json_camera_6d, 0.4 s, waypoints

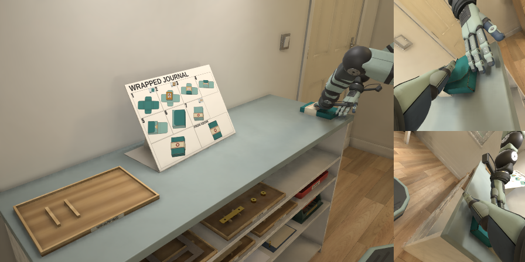R 728 -74 1494, 5 94 35, -78 26 -58, 25, tips 47 87 63, 23 121 81, 3 129 85, -15 122 82. L 590 -61 1460, 13 81 57, -10 58 -81, 25, tips 47 -87 62, 22 -120 81, 4 -128 86, -15 -121 82. Base. Camera 1397, 0 -91 -40
{"right": {"position": [0.728, -0.074, 1.494], "rotation": [0.629, 0.242, -0.739, -0.776, 0.257, -0.576], "gripper": 0.025, "thumb": [0.047, 0.087, 0.063], "index": [0.023, 0.121, 0.081], "middle": [0.003, 0.129, 0.085], "ring": [-0.015, 0.122, 0.082]}, "left": {"position": [0.590, -0.061, 1.460], "rotation": [0.986, -0.048, -0.161, -0.103, 0.583, -0.806], "gripper": 0.025, "thumb": [0.047, -0.087, 0.062], "index": [0.022, -0.120, 0.081], "middle": [0.004, -0.128, 0.086], "ring": [-0.015, -0.121, 0.082]}, "base": [0.000, 0.000, 0.000]}

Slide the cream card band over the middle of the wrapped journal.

{"right": {"position": [0.720, -0.076, 1.501], "rotation": [0.629, 0.241, -0.739, -0.776, 0.257, -0.576], "gripper": 0.025, "thumb": [0.047, 0.087, 0.063], "index": [0.023, 0.122, 0.080], "middle": [0.003, 0.129, 0.085], "ring": [-0.015, 0.121, 0.083]}, "left": {"position": [0.591, -0.053, 1.460], "rotation": [0.985, -0.055, -0.165, -0.108, 0.555, -0.825], "gripper": 0.010, "thumb": [0.047, -0.087, 0.062], "index": [0.022, -0.121, 0.081], "middle": [0.004, -0.119, 0.095], "ring": [-0.016, -0.120, 0.080]}, "base": [0.000, 0.000, 0.000]}
